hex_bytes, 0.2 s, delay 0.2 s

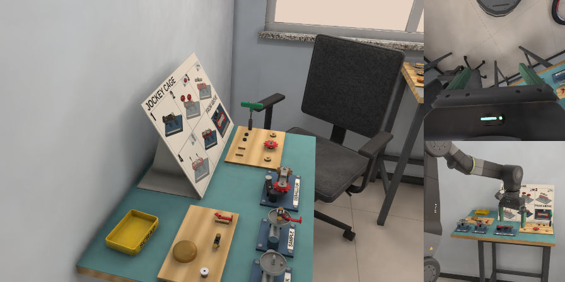R 603 382 744, 0 100 0, -67 0 -74, 110. Base. Camera 635, 0 53 85, 100 -1 0

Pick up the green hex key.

7FA7F7804800800800000AB09167FA
